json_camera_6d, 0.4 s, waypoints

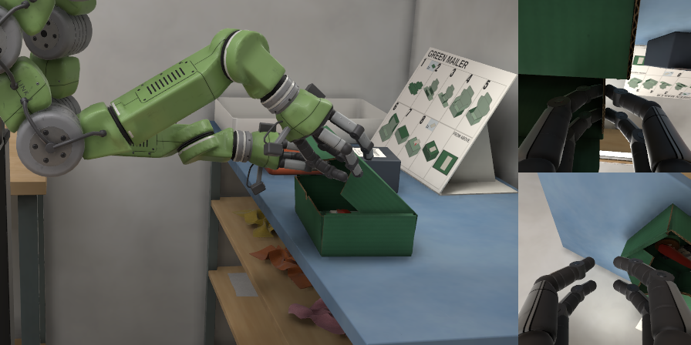R 149 -14 1374, 71 65 27, -47 17 87, 23, tips 18 -20 147, 18 20 146, -18 20 147, -18 -20 147. L 126 -35 1672, 97 9 20, -18 -24 95, 0, tips 19 5 145, 18 -7 145, -18 -7 145, -18 5 146. Base. Camera 531, 5 -96 -27
{"right": {"position": [0.149, -0.014, 1.374], "rotation": [-0.516, 0.744, -0.424, -0.472, 0.166, 0.866], "gripper": 0.023, "thumb": [0.018, -0.020, 0.147], "index": [0.018, 0.020, 0.146], "middle": [-0.018, 0.020, 0.147], "ring": [-0.018, -0.020, 0.147]}, "left": {"position": [0.126, -0.035, 1.672], "rotation": [-0.133, 0.967, 0.219, -0.178, -0.240, 0.954], "gripper": 0.000, "thumb": [0.019, 0.005, 0.145], "index": [0.018, -0.007, 0.145], "middle": [-0.018, -0.007, 0.145], "ring": [-0.018, 0.005, 0.146]}, "base": [0.000, 0.000, 0.000]}

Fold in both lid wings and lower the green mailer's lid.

{"right": {"position": [0.161, -0.049, 1.379], "rotation": [-0.391, 0.543, -0.743, -0.771, 0.248, 0.587], "gripper": 0.024, "thumb": [0.018, -0.021, 0.147], "index": [0.018, 0.019, 0.146], "middle": [-0.018, 0.020, 0.146], "ring": [-0.018, -0.020, 0.147]}, "left": {"position": [0.127, -0.035, 1.672], "rotation": [-0.131, 0.968, 0.215, -0.178, -0.237, 0.955], "gripper": 0.000, "thumb": [0.019, -0.023, 0.125], "index": [0.018, 0.033, 0.115], "middle": [-0.018, 0.034, 0.114], "ring": [-0.018, -0.037, 0.113]}, "base": [0.000, 0.000, 0.000]}
